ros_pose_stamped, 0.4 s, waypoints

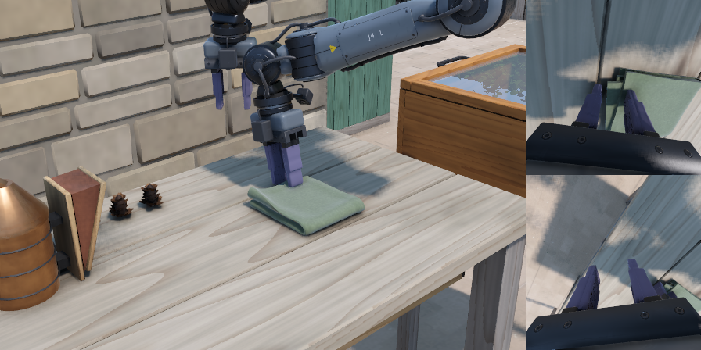R 154 -250 122, 0 0 -100, -64 77 0, 44. L 192 -72 25, 2 23 -97, 10 97 23, 35. Base. Camera 965 680 520, -63 -66 -41, -71 70 -3
right_pose: {position: {x: 0.1543, y: -0.2501, z: 0.1216}, orientation: {x: -0.341, y: 0.940, z: 0.002, w: 0.000}}
right_gripper: {position: 0.0436}
left_pose: {position: {x: 0.1916, y: -0.0723, z: 0.0250}, orientation: {x: 0.049, y: 0.992, z: 0.115, w: 0.004}}
left_gripper: {position: 0.0346}
base: {forward: 0.0000, left: 0.0000, turn_left: 0.000}

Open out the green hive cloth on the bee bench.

right_pose: {position: {x: 0.1544, y: -0.2501, z: 0.1216}, orientation: {x: -0.341, y: 0.940, z: 0.002, w: 0.000}}
left_pose: {position: {x: 0.1902, y: -0.0715, z: 0.0232}, orientation: {x: 0.049, y: 0.992, z: 0.113, w: 0.004}}
base: {forward: -0.0001, left: 0.0000, turn_left: 0.000}
